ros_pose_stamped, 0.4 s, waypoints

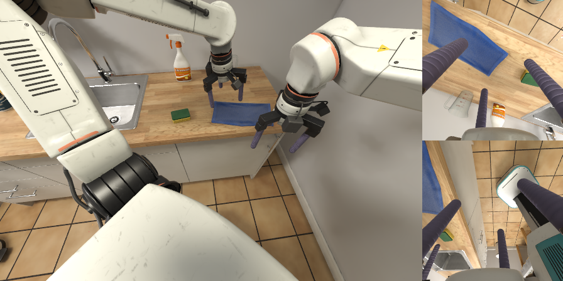R 431 54 1112, 0 0 -100, 0 -100 0, 116. L 523 298 1102, 17 -4 -98, -97 19 -17, 116. Camera 112 46 1474, 45 35 -82, 62 -79 0
right_pose: {position: {x: 0.4315, y: 0.0536, z: 1.1124}, orientation: {x: 1.000, y: 0.000, z: -0.001, w: 0.001}}
right_gripper: {position: 0.1160}
left_pose: {position: {x: 0.5226, y: 0.2982, z: 1.1018}, orientation: {x: -0.631, y: 0.771, z: -0.069, w: 0.052}}
left_gripper: {position: 0.1158}

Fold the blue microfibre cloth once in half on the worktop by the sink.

finished: true
